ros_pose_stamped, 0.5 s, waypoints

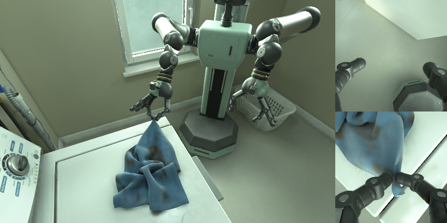R 820 -134 1007, 67 1 -75, 0 -100 -1, 1, tips 0 -7 142, 23 101 130, 0 12 143, -23 101 130. L 696 195 1025, 35 -9 -93, -26 -97 0, 77, tips 0 53 145, 23 -103 129, 0 -42 147, -23 -103 129. Camera 1307 128 1537, -68 -29 -67, -37 93 -3
right_pose: {position: {x: 0.8197, y: -0.1343, z: 1.0071}, orientation: {x: -0.934, y: 0.002, z: -0.357, w: 0.004}}
right_gripper: {position: 0.0014}
right_thumb: {thumb_x: 0.0000, thumb_y: -0.0069, thumb_z: 0.1420}
right_index: {index_x: 0.0230, index_y: 0.1013, index_z: 0.1304}
right_middle: {middle_x: 0.0000, middle_y: 0.0122, middle_z: 0.1429}
right_ring: {ring_x: -0.0230, ring_y: 0.1012, ring_z: 0.1304}
left_pose: {position: {x: 0.6960, y: 0.1952, z: 1.0246}, orientation: {x: 0.975, y: -0.129, z: 0.181, w: 0.022}}
left_gripper: {position: 0.0772}
left_thumb: {thumb_x: 0.0000, thumb_y: 0.0530, thumb_z: 0.1450}
left_index: {index_x: 0.0230, index_y: -0.1027, index_z: 0.1290}
left_middle: {middle_x: 0.0000, middle_y: -0.0419, middle_z: 0.1469}
left_ring: {ring_x: -0.0230, ring_y: -0.1027, ring_z: 0.1290}

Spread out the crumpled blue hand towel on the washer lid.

right_pose: {position: {x: 0.7355, y: -0.1856, z: 1.0160}, orientation: {x: -0.958, y: -0.016, z: -0.287, w: 0.009}}
right_gripper: {position: 0.0000}
right_thumb: {thumb_x: 0.0000, thumb_y: 0.0069, thumb_z: 0.1345}
right_index: {index_x: 0.0230, index_y: 0.1050, index_z: 0.1265}
right_middle: {middle_x: 0.0000, middle_y: -0.0048, middle_z: 0.1353}
right_ring: {ring_x: -0.0230, ring_y: 0.1050, ring_z: 0.1265}
left_pose: {position: {x: 0.7471, y: 0.1283, z: 1.0430}, orientation: {x: 0.949, y: -0.126, z: 0.288, w: 0.035}}
left_gripper: {position: 0.0469}
left_thumb: {thumb_x: 0.0000, thumb_y: 0.0368, thumb_z: 0.1451}
left_index: {index_x: 0.0230, index_y: -0.1024, index_z: 0.1292}
left_middle: {middle_x: 0.0000, middle_y: -0.0266, middle_z: 0.1469}
left_ring: {ring_x: -0.0230, ring_y: -0.1024, ring_z: 0.1292}
